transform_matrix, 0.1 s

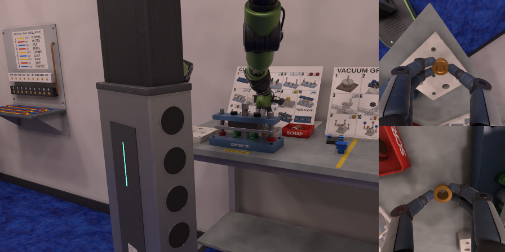R 541 156 43, 0 0 -100, -98 -22 0, 26, tips 0 -22 145, 12 21 146, -12 22 146. L 320 422 74, 0 0 -100, 46 89 0, 22, tips 0 19 144, 12 -20 146, -12 -20 146. Base. Camera -558 -728 387, 61 76 -23, 77 -63 -5
right matrix: 0.221 -0.975 0.001 0.541 -0.975 -0.221 0.002 0.156 -0.001 -0.001 -1.000 0.043; gripper: 0.026; thumb: 0.000 -0.022 0.145; index: 0.012 0.021 0.146; middle: -0.012 0.022 0.146
left matrix: -0.886 0.463 0.001 0.320 0.463 0.886 0.005 0.422 0.001 0.005 -1.000 0.074; gripper: 0.022; thumb: 0.000 0.019 0.144; index: 0.012 -0.020 0.146; middle: -0.012 -0.020 0.146
base: 0.000 0.000 0.000

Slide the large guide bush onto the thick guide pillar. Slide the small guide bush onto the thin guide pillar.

right matrix: 0.221 -0.975 0.001 0.541 -0.975 -0.221 0.002 0.156 -0.002 -0.002 -1.000 0.083; gripper: 0.012; thumb: 0.000 -0.009 0.140; index: 0.012 0.010 0.143; middle: -0.012 0.009 0.142
left matrix: -0.886 0.463 -0.003 0.320 0.463 0.886 -0.004 0.421 0.001 -0.005 -1.000 0.117; gripper: 0.008; thumb: 0.000 0.007 0.140; index: 0.012 -0.010 0.142; middle: -0.012 -0.009 0.142
